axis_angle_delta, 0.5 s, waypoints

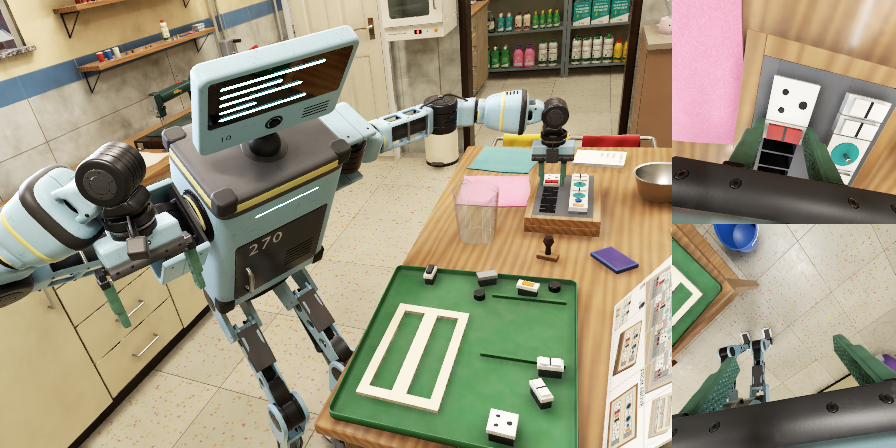R 380 -359 337, 0 0 -100, 0 -100 0, 110. L 342 783 58, 0 2 -100, 89 46 1, 44. Base. Camera 1068 -480 757, -73 49 -48, 62 77 -16

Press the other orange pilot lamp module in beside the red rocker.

left position: 0.0 0.0 0.8; gripper: 5.8
base: 0.0 0.0 0.0
